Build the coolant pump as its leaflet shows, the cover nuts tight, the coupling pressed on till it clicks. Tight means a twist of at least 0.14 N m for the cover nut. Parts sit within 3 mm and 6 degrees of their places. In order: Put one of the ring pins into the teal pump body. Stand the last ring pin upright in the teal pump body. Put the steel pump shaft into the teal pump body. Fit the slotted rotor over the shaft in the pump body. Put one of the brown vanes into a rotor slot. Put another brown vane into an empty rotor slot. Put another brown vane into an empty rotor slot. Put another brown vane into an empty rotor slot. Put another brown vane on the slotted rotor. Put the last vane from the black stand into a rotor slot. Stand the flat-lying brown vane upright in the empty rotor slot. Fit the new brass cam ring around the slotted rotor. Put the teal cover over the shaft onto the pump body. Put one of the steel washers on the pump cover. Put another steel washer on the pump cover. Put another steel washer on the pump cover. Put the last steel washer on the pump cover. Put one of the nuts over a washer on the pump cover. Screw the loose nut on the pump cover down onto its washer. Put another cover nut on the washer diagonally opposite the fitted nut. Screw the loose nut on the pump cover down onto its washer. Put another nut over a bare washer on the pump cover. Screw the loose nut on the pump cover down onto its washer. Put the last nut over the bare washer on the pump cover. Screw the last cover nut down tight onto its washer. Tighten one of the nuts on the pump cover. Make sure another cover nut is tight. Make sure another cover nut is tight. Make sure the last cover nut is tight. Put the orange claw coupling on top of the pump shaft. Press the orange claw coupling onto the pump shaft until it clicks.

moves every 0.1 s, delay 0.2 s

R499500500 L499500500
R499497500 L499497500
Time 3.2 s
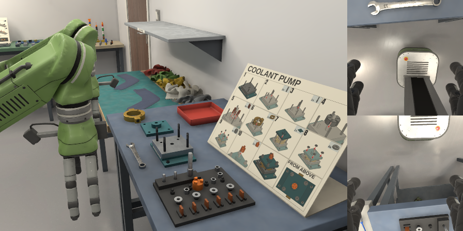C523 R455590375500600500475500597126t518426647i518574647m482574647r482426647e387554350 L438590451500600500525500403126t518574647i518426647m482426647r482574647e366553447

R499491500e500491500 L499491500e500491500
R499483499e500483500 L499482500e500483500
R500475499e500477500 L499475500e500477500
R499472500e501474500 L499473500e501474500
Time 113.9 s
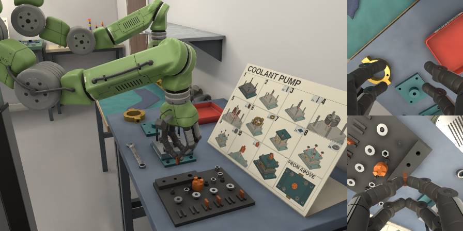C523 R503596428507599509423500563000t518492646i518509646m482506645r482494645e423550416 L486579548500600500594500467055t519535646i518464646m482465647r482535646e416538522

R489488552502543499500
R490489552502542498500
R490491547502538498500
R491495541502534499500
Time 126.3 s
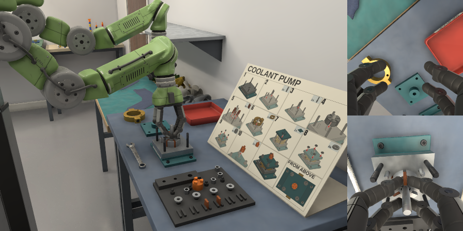C523 R497603465509599485595496531007t518489646i518512647m482508646r482490646e428555431 L486579548500600500594500467055t519535646i518464646m482465647r482535646e416538522

R500475499500499500500t500497500i500503500m500505500
R500467498500496500500t500501500i500499500r500498500
R501467494500492501500t500503500
R504479486500483501500t500502500
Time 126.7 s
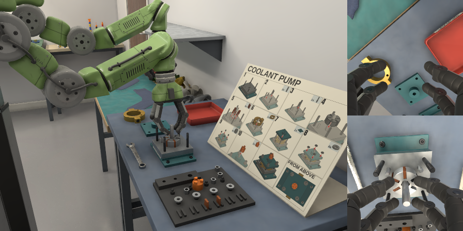C523 R497597464509599485595496532027t518478646i518521647m482518646r482482646e429553432 L486579548500600500594500467055t519535646i518464646m482465647r482535646e416538522

R508492478500473501500
R510502472500464501500e493500485
R512505468501459501500
R512507467501457501500
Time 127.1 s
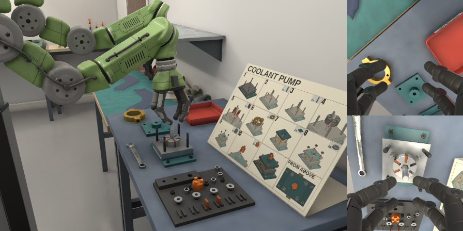C523 R499590458512599489581497558023t518481646i518519647m482519646r482481646e428552428 L486579548500600500594500467055t519535646i518464646m482465647r482535646e416538522

R512507466500456501500
R512507467499456501500
R512508467499456501500
R513507467499456501500
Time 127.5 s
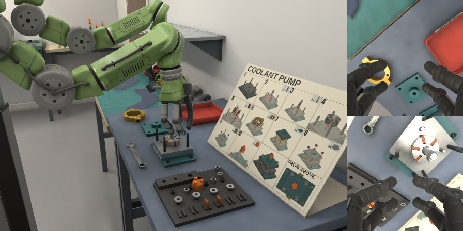C523 R505593445514599498532497595023t518481646i518519647m482519646r482481646e426552422 L486579548500600500594500467055t519535646i518464646m482465647r482535646e416538522

R513506466499456501500
R513506467499456500500
R513507467499456500500
R513507467499455500500
